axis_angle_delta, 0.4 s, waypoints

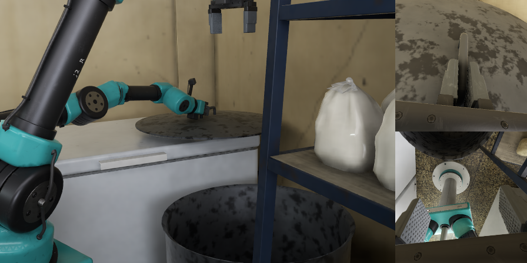R 599 -259 1272, 0 0 -100, 0 -100 0, 94. L 1032 214 953, 94 10 -34, 11 -99 0, 12. Camera -303 -937 1261, 73 65 -22, 66 -75 -3

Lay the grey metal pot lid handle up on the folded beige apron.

right position: 0.0 0.0 0.0
left position: 0.1 0.0 -0.3; rotation: 0.11 -0.99 -0.02 0.8; gripper: 0.0
